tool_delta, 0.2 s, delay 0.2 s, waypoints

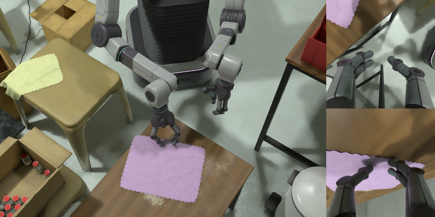R 5 1455 777, 17 89 -42, 98 -12 14, 32, tips 0 -25 145, 12 24 147, -12 24 147. L 197 1375 896, -14 99 -7, -24 4 97, 31, tips 0 25 145, 12 -24 147, -12 -24 147. Camera 1925, -1 84 54, 100 1 0

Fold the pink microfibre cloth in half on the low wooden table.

R559495470500519490501t500499500i500500500m500500500 L500500501500500499501t500501500i500499500m500499500
